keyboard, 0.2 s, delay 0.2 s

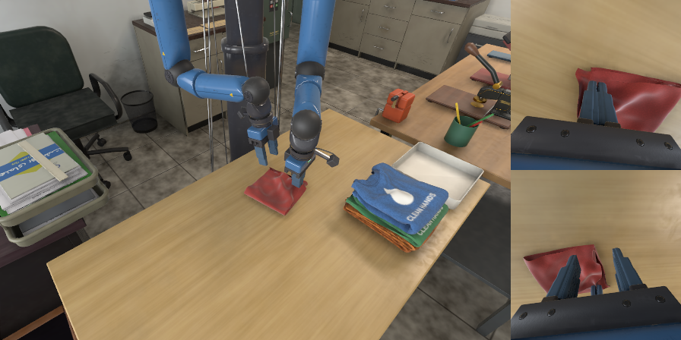R 44 588 729, 18 98 -5, 58 -7 81, 50. L 132 622 647, 2 99 12, -59 10 -80, 2. Base. Camera 650, 0 66 75, 100 0 0

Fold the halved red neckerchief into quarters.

L> d3 z3
